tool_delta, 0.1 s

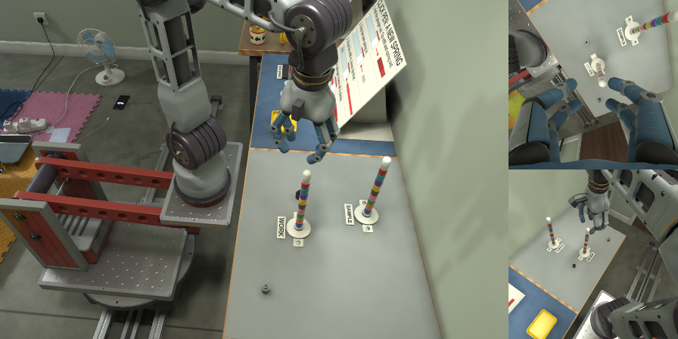R 95 503 524, 0 100 0, 86 0 -51, 45, tips 19 -31 146, 18 30 146, -18 27 146, -18 -28 146. Camera 771, 0 74 68, 100 0 0

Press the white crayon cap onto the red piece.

R524479493500500500514t500493500i500508500m500510500r500491500
